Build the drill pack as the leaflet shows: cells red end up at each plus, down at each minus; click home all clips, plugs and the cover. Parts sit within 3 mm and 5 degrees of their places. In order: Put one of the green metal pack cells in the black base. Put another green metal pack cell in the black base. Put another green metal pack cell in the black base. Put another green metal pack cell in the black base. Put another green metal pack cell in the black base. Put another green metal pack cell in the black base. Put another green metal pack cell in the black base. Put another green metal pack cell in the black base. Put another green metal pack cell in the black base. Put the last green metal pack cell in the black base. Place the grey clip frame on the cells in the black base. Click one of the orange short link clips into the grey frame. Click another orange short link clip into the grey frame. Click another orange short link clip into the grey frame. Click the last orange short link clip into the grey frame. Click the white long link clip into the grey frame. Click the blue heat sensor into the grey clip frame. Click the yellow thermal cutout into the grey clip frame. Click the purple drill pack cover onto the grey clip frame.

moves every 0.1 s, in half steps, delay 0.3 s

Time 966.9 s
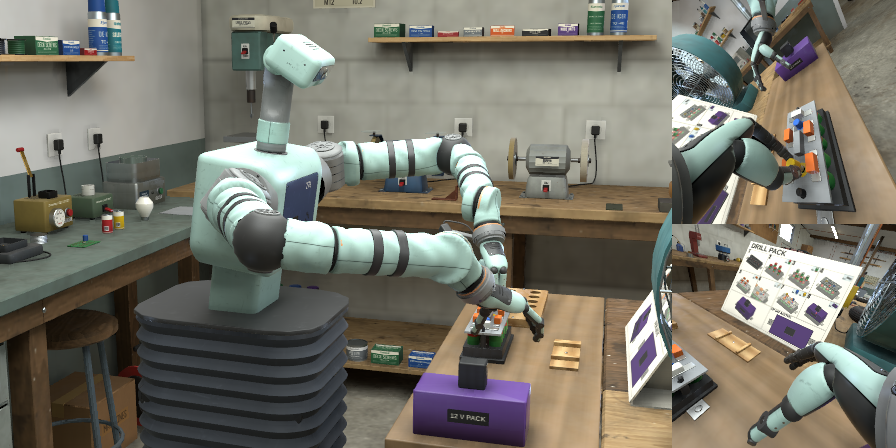C510 R572611604507586550599500485081t513490603i518589604m503590605e474565568 L577615664499600497476503597003t514472604i513451605m506462552e568554759

hold
hold
hold
L499502502
L499504502
L499504504
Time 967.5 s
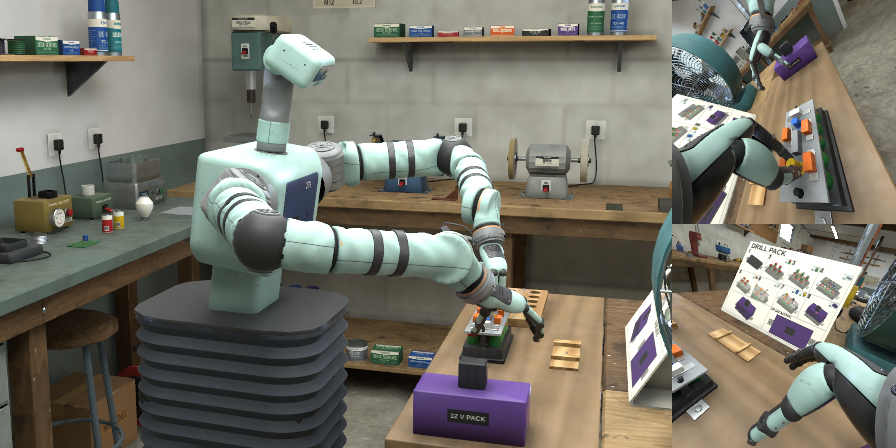C510 R572611604507586550599500485081t513490603i518589604m503590605e474565568 L576616663499600497476503597003t514472604i513451605m506462552e568554759

L499504504
L499504502
L497502501
L497500503
hold
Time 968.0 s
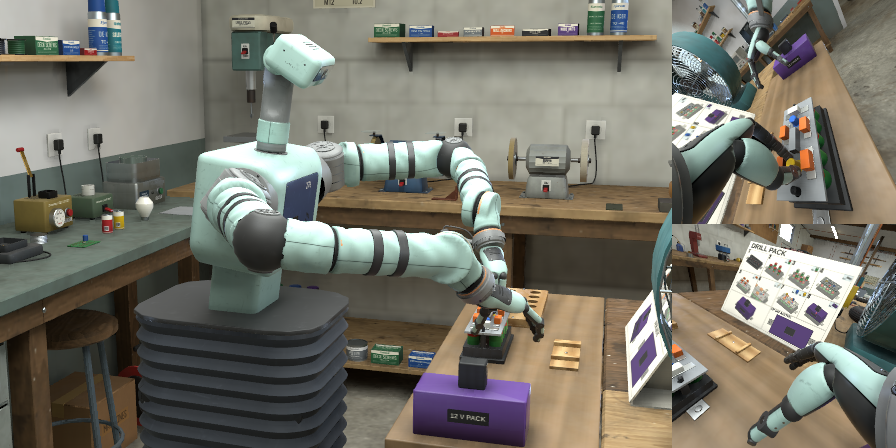C510 R572611604507586550599500485081t513490603i518589604m503590605e474565568 L577618664499600497476503597003t514472604i513451605m506462552e568555759

hold
L499502502t501486495i502514495
Lt502480493i503519492m500500501
L499504502t502479492i504520492
L499506502
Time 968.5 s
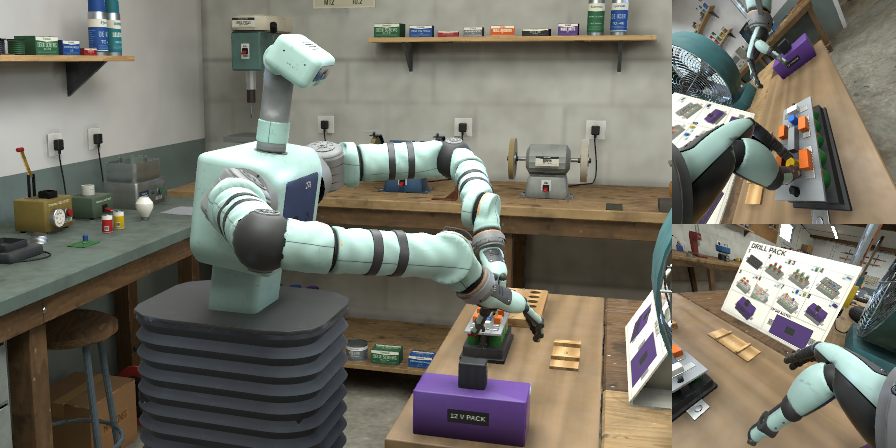C510 R572611604507586550599500485081t513490603i518589604m503590605e474565568 L577619664499600497476503597003t514472604i513451605m506462552e568556759

L497508501t502480492i502520491
L499510502
hold
hold
L497506501
